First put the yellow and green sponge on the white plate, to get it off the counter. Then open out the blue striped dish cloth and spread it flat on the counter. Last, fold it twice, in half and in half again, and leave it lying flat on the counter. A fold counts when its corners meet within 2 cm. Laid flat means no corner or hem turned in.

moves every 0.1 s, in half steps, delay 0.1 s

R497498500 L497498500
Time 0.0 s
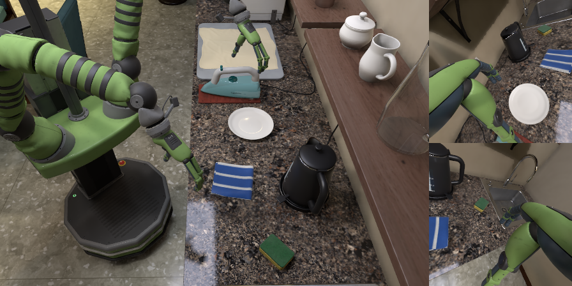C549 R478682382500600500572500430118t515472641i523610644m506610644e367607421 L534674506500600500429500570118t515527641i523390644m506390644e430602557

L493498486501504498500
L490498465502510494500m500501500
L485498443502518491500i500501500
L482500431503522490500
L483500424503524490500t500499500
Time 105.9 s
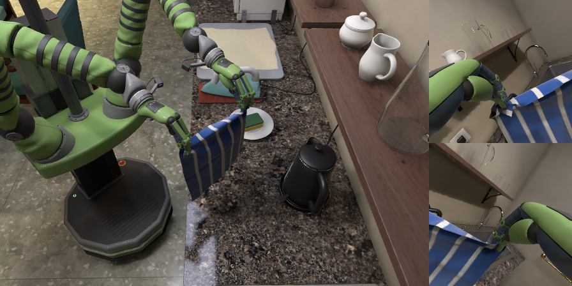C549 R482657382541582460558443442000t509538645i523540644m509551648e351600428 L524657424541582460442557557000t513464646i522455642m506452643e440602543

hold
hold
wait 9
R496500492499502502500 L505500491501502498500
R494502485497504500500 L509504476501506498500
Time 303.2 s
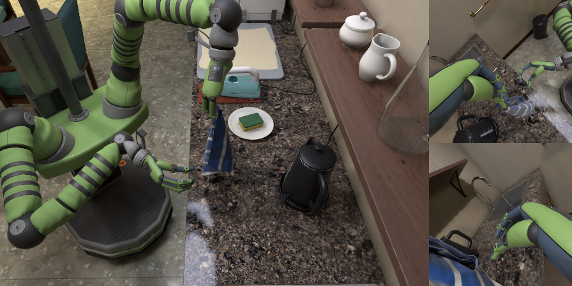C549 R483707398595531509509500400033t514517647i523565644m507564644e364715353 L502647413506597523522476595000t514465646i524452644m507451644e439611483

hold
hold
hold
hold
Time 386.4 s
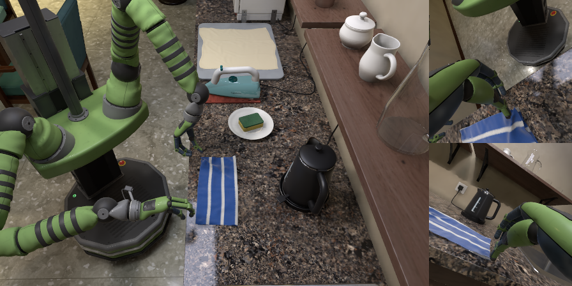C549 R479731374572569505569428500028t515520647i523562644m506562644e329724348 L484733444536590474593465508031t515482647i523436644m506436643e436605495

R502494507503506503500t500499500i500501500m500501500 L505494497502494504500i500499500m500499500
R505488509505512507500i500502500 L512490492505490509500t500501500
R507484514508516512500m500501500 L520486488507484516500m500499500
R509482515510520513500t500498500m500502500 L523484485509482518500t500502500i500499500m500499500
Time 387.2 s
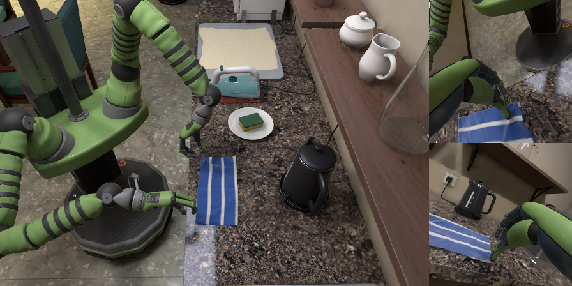C549 R480728377565576501575436484033t514517647i523564644m506565644e336726349 L489730441527595485595477520034t515484647i523435644m506435644e438608488

R511484525512526517500 L532484477512476523500i500499500
R512484526513528519500t500498500i500502500m500502500 L533484476512474523500t500502500i500499500
R513488529513528519500 L534486474512474526500i500499500
R513488529513530519500t501498500i500502500m500502500e576476511 L534488474512474526500t500502500m500499500
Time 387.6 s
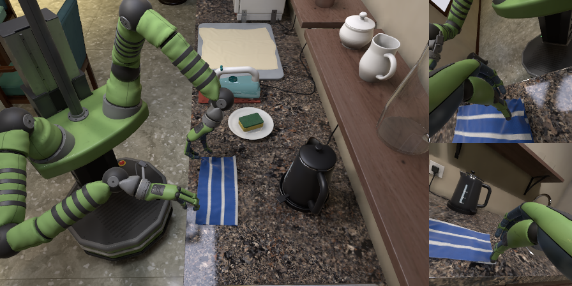C549 R482727380557582498577445469036t514516646i523566644m507566644e345725350 L493728437516599495594487531037t515485646i523433644m506433644e442613482

R513490529515532520500i500501500e581474515 L534490474514474527500i500499500
R514490530515532520500t500498500i500502500m500502500e583472519 L536492472514472527500t500501500i500498500m500498500
R513492531515532520500i500501500e583468522 L536494472514472527500t500501500i500499500
R515492533513532521500t500498500i500502500m500502500e585466526 L535496470513470529500t500501500i500498500m500498500
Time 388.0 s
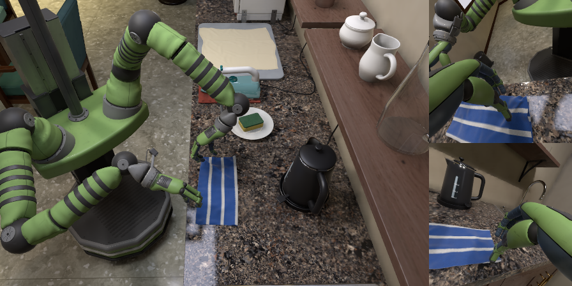C549 R483726384548588496576457451040t515514646i523568644m507568644e357721352 L498727433501600504590497544040t515487646i523431644m506431644e449621475

R515494533515532523500e585468529 L535496470513472529500t500501500i500499500m500499500
R516494531515532523500t500498500i500502500m500502500e585468532 L535498470513470529500t500502500i500498500m500499500
R515496533516534518500i500501500e580472535 L535500470512470523500i500499500
R513496534514534514500t500498500i500501500m500502500e576478537 L534502468509466518500t500502500i500499500m500498500
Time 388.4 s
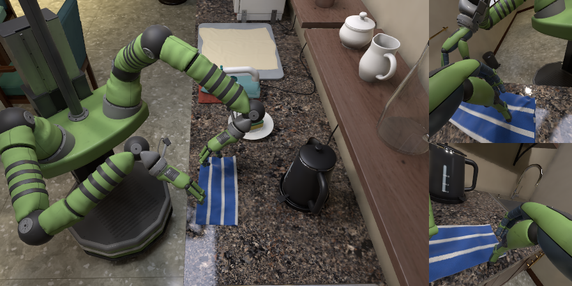C549 R485725389536593496570470435044t515512646i523570644m507570644e370716356 L503726429484598510581507558044t515488646i523430644m506430644e458630470

R512498536514536511500i500501500e571484540 L532502467508464509500i500499500
R512504536514536509500t500498500i500502500 L534502466506460502500t500501500i500498500
R512506536512538507500e560478537 L534504466504460498500i500499500m500499500
R513510534512538505500t500498500m500501500e556462533 L534504466504460495500t500502500i500499500m500499500
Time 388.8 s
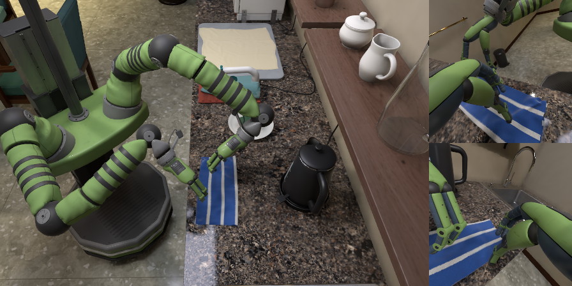C549 R487726395530595498558480421047t515510646i523572644m507572644e382713362 L508727423476597511567508573047t515490646i523428644m506428644e463636468

R512510536512536505500i500501500e550454531 L530506467504460495500i500499500m500499500
R512510536512534505500i500501500m500502500e545450530 L527508468504460495500m500499500
R509512536512534505500i500501500e543452530 L525510466504462495500i500499500m500499500
R508514535512532505500t500499500i500501500e540456530 L524514468504464495500t501501500i500499500m500498500
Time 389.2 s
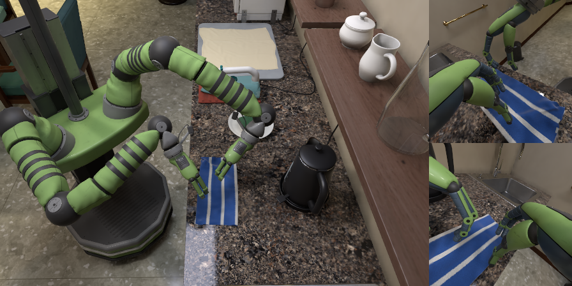C549 R489728400527596499541487410050t515508646i523573644m507573644e390707367 L513728418476597508550505587050t514492646i523427644m506427644e463638467

R507514532512532505500i500501500e538456529 L523514469504466495500i500499500m500499500
R507516529512530505500e533458530 L519514474502468494500
R504520527510528503500e529460524 L515518476504468495500
R502520525510526503500e525466523 L512520479503470497500
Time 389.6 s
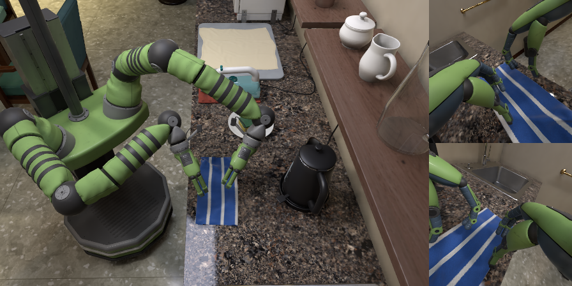C549 R491731405524597501525494403052t514507646i523574644m507574644e396700371 L517731413477597506533502594052t515493646i523426644m506426644e462639465

R499528523509524502500e522478521 L508526481504472498500
R500526518509524502500e520488519 L507526482504476498500
R499520514e514496514 L503518487503482497500
R499512507504510501500e509500508 L502510494501490498500
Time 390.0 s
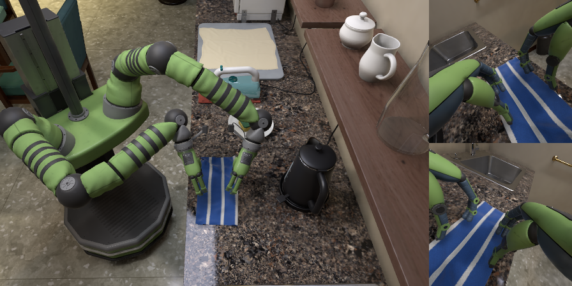C549 R491735409524597502512499401052t514507646i523574644m507574644e399695375 L519735409477597505518499598052t515493646i523426644m506426644e461640463

L498502499
hold
hold
hold
hold
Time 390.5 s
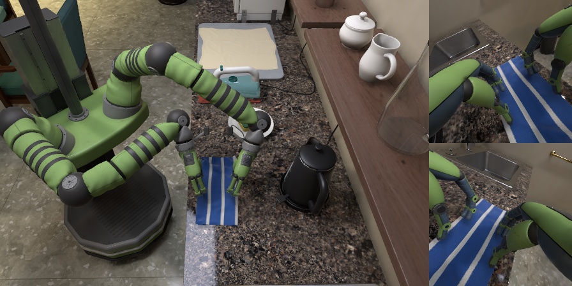C549 R491736409523597503509501400052t514507646i523574644m507574644e400695376 L519736409477597504515499599052t515493646i523426644m506426644e460640462

hold
L497496500
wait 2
R500504500499502502500 L497502500500498497500
R503508500500504503500e506488508 L496510502501494496500
R503514500501506506500e508484509 L496516502499492494500
R503514500501508506500e508478512 L496518502501492493500
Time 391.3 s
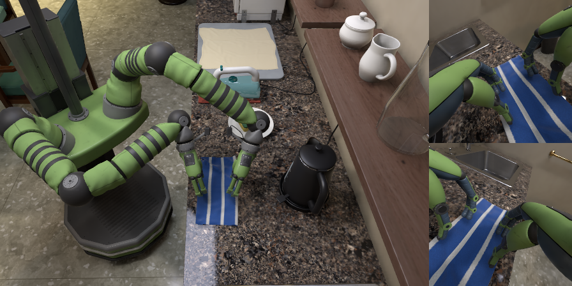C549 R492737409522597502508501400052t514507646i523574644m507574644e401695376 L519737409478598504514499599052t515493646i523426644m506426644e460640462

R503518500501508506500e510482513 L494518501501492493500e489500494
R503518500501508506500e511484515 L494516501501492493500e488502493
R503512500e508482509 L494510501
R500512500500504503500e505482507 L496510502
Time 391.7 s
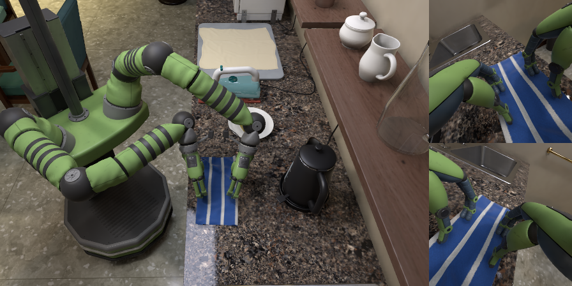C549 R492740409519598502503501400052t514507646i523574644m507574644e402692378 L519740409482598503509498600052t515493646i523426644m506426644e458639461

R500510500e500480503 L499510502
R500508500e499480502 L499510502
R500504500e499480502 L497508500
R499504502m499501500e499482502 L497506500
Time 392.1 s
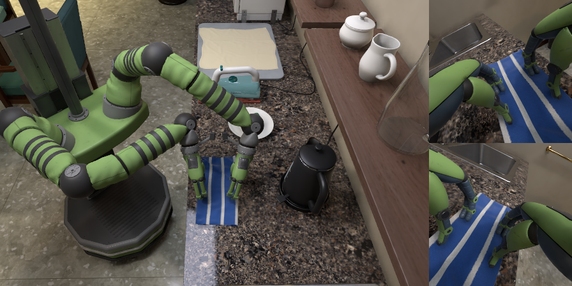C549 R493741409518598502502501400052t514507646i523574644m507574644e403688379 L519741409482598503509498600052t515493646i523426644m506426644e458639461

R499506502t501500499e499488502 L497506500
hold
Lm500499501
R497504500m500501501 Lt499499500
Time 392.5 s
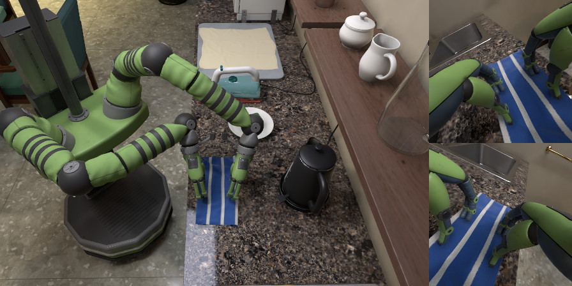C549 R493742409518598502502501400052t515508646i523574644m506574643e403685379 L519742408482598503509498600052t515493646i523426644m506426643e458640461

Rm500501501
Lt499499499m500498501
Rt500502500i500499500 Li500501500m500499501
R497504497503500500500t500505501i500496499m500499500e497492497 L498504499t500494501i499505499m500502500
R498504496t500510502i499493499m500497500e495486496 L498504496t500489502i499509499m500504500
R498504493t500515502i499491498m500495500e495482496 L498504496503500500500t500485502i499510498m500506499
